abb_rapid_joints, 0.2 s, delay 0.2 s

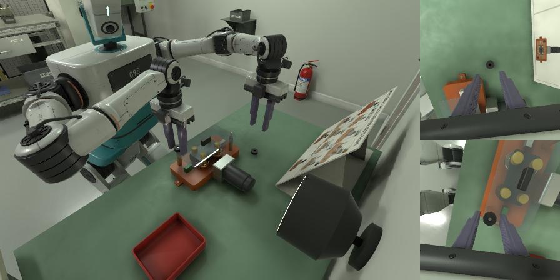R joints 98 32 -81 117 -78 98 5, 359 -91 113, 1 1 -100, 99 -15 1, 42. L joints 101 16 -86 60 -84 101 116, 570 114 142, 0 0 -100, 95 -32 0, 40. Torso joints 237. Base. Camera 692 -508 575, -35 69 -64, 89 45 -1
T_ROB_R: MoveAbsJ [97.7,31.7,-80.7,117.0,-78.3,98.4,5.4], vmax, fine, tool0;
T_ROB_R: g_MoveTo 41.5;
T_ROB_L: MoveAbsJ [100.9,15.7,-86.1,59.6,-84.3,101.3,116.2], vmax, fine, tool0;
T_ROB_L: g_MoveTo 40.1;
Set_torso [237.4];
Set_base [0.0,0.0,0.0];

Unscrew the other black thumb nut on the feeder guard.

T_ROB_R: MoveAbsJ [98.8,31.5,-81.8,117.0,-78.0,97.7,26.4], vmax, fine, tool0;
